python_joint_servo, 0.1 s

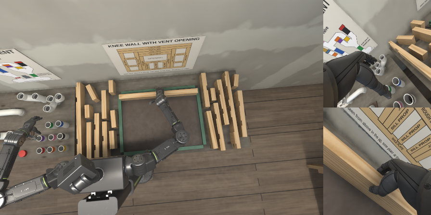R joints 44 62 -58 92 48 -46 36, 575 -356 95, 6 1 -100, 100 1 6, 32, tips 12 18 105, 17 62 106, 3 62 105, -11 62 102, -25 61 92. L joints 52 120 -50 128 97 -48 18, 367 433 324, 0 0 -100, -100 0 0, 81, tips 13 10 103, 18 -89 104, 3 -90 105, -11 -90 102, -24 -88 86. Torso joints 740. Base. Camera 180 -353 1460, 20 -1 -98, -9 -100 0
right.servo_j([0.769, 1.087, -1.005, 1.614, 0.833, -0.800, 0.621])
right.gripper.move(0.032)
right.move_thumb(0.012, 0.018, 0.105)
right.move_index(0.017, 0.062, 0.106)
right.move_middle(0.003, 0.062, 0.105)
right.move_ring(-0.011, 0.062, 0.102)
right.move_little(-0.025, 0.061, 0.092)
left.servo_j([0.899, 2.088, -0.869, 2.228, 1.687, -0.832, 0.319])
left.gripper.move(0.081)
left.move_thumb(0.013, 0.010, 0.103)
left.move_index(0.018, -0.089, 0.104)
left.move_middle(0.003, -0.090, 0.105)
left.move_ring(-0.011, -0.090, 0.102)
left.move_little(-0.024, -0.088, 0.086)
torso.move(0.740)
base.move(0.000, 0.000, 0.000)

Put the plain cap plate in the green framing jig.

right.servo_j([0.760, 1.080, -1.004, 1.585, 0.866, -0.763, 0.601])
right.gripper.move(0.017)
right.move_thumb(0.015, 0.055, 0.088)
right.move_index(0.017, 0.042, 0.100)
right.move_middle(0.003, 0.053, 0.103)
right.move_ring(-0.010, 0.059, 0.101)
right.move_little(-0.024, 0.057, 0.092)
left.servo_j([0.901, 2.091, -0.874, 2.227, 1.690, -0.828, 0.314])
